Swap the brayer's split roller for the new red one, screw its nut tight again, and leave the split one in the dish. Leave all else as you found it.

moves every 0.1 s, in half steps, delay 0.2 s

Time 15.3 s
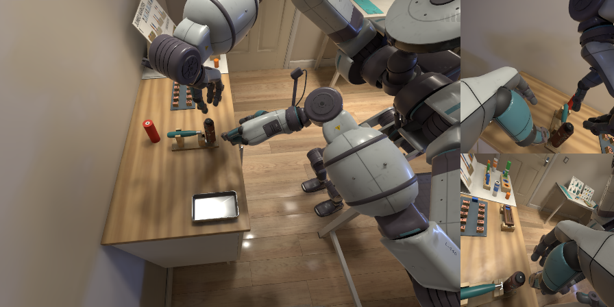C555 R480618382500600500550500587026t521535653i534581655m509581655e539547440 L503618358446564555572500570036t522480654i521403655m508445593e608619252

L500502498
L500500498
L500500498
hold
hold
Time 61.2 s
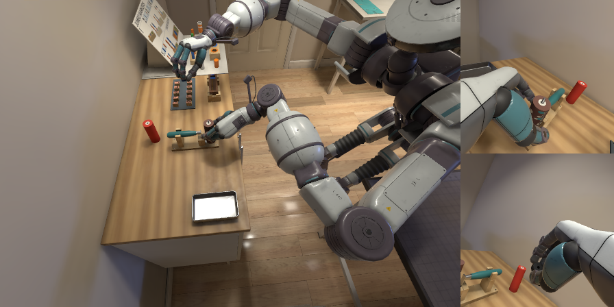C555 R455621426463572441442433454015t522541652i533575654m508578654e564611555 L480648383434565538550500587036t522480654i521403655m508445593e573631283

L500500502
Rt502520493i499491497
hold
hold
L501496496t500495500i501505500
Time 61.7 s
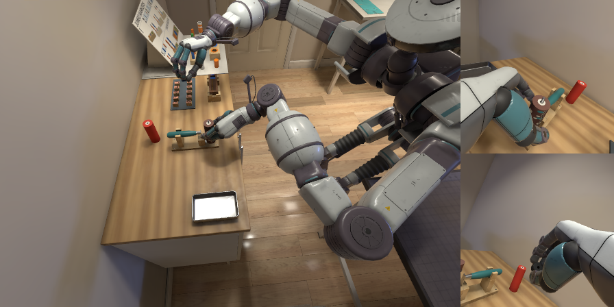C555 R455622426463572441442433454015t522541652i534574653m508577654e564611555 L480648383434565538550500587036t522480654i521403655m508445593e573632283

L503492492t500492500i501508500
Lt500489500i501511500
L500498498t500490500i501506500
Lt500496500i501506500
Lt499496500i500505500
L500500500500498500500t500499499i500504499
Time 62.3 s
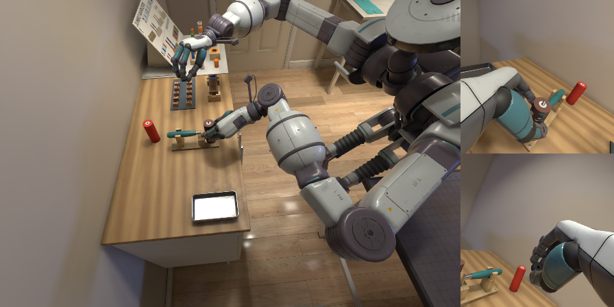C555 R455622426463572441442433454015t522541652i534574653m508577654e564611555 L480647382434565538550500587020t522470654i523413655m508445593e574631282

Lt500494498i500506498m500500496
L500500500t501494498i501506498
Lt501492499i501507499m500500496
Lm500500496
Lm500500496
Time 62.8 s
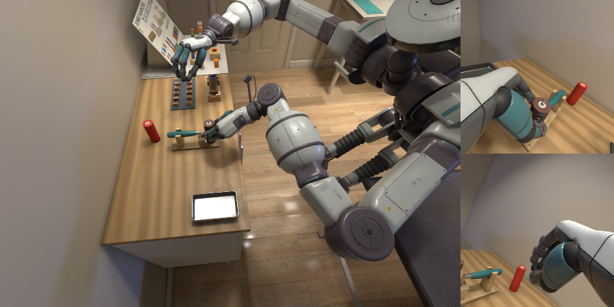C555 R454622426463572441442433454015t522541652i534574653m508577654e564611555 L480647382434565537549500587018t521469653i523416654m508445590e573631283

Li501508498m500500496
Lt501492498m500500496
L500496500m500500496
L500478500m500500496
L502454500m500500497e496474499
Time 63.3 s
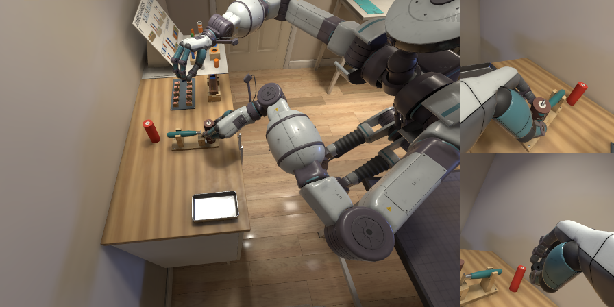C555 R454622426463572441442433454015t522541652i534574653m508577654e564611555 L480647383434565537549500587018t521468653i523416655m508445584e573631283

L502432500m500499497e493460503
L502416500t501491498i501509498e493454503
L500406500e493450505
L500406500e493448505
L499406492e498448502
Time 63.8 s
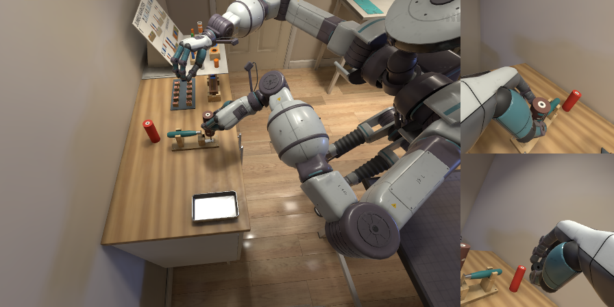C555 R454622426463572441442433454015t522541652i534574653m508577654e564611555 L480633382433565537549500587018t521468653i523416654m508444579e572624283

L502414478e508456491
L506446442500498500500e531480463
L509488408502496500500e553502438
L510510390e567518426
L511514388500496500500e571518429
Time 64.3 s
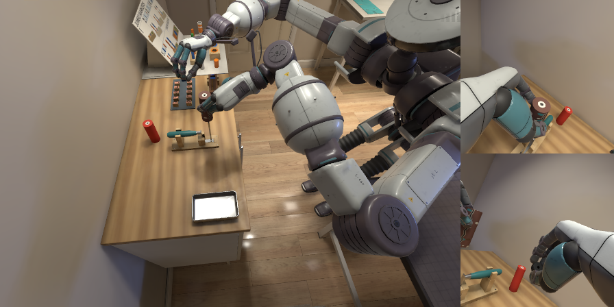C555 R454622426463572441442433454015t522541652i534574653m508577654e564611555 L481612377434565537549501587018t521468653i523416654m508444578e574612281

L512514393e575518432
L512512394500496502500e575516438
L512514393500496502500e579514440
L511516390500496500500e578514446
L510516390500494500500e575514454
